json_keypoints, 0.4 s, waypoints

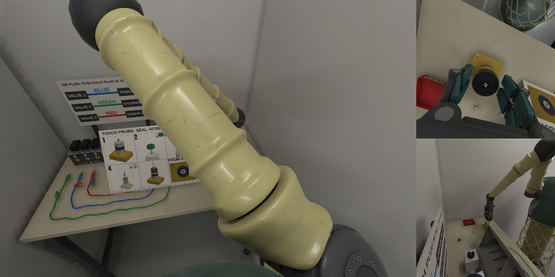R 498 -498 126, 1 0 -100, 38 93 0, 62. Base. Head -40 40. Camera 116 -55 739, 59 -49 -64, -64 -77 0
{"arm": {"points": [496.7, -497.8, 246.4, 482.1, -535.8, 126.2, 513.2, -459.5, 126.6]}, "base": [0.0, 0.0, 0.000], "head": [-0.690, 0.698]}

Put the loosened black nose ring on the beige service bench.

{"arm": {"points": [497.4, -497.3, 245.9, 482.3, -510.7, 125.8, 514.0, -484.2, 125.9]}, "base": [0.1, 0.0, 0.000], "head": [-0.687, 0.697]}
